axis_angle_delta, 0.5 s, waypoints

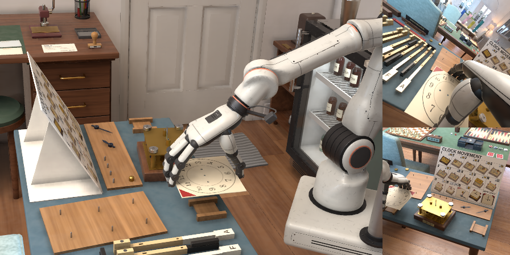R 397 305 94, -1 4 -100, 82 57 1, 136, tips 22 -28 168, 30 158 171, 6 157 174, -18 158 168, -39 146 147. Base. Camera 70 1614 913, 25 -86 -45, -95 -31 7

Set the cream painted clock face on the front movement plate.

position: 9.0 -7.4 4.0; rotation: -0.04 0.17 -0.99 2.3; thumb: -0.2 0.7 0.2; index: 0.0 -0.9 0.3; middle: 0.0 -0.7 0.1; ring: 0.0 -0.1 0.1; little: -0.1 0.3 -0.2
base: 0.0 0.0 0.0
